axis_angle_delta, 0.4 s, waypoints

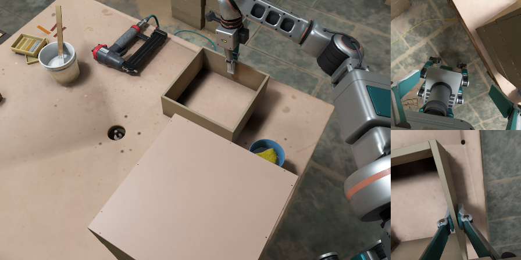R 304 -830 61, -8 11 -99, -71 -71 -2, 8. L 427 -53 258, -7 0 -100, 1 -100 0, 144. Camera 613 -97 945, -12 -51 -85, -97 24 0

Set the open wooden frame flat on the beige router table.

right position: 0.0 0.0 0.2; rotation: 0.69 -0.72 0.03 1.0; gripper: 0.0
left position: 0.0 0.0 0.0; rotation: -0.63 -0.73 0.25 0.2
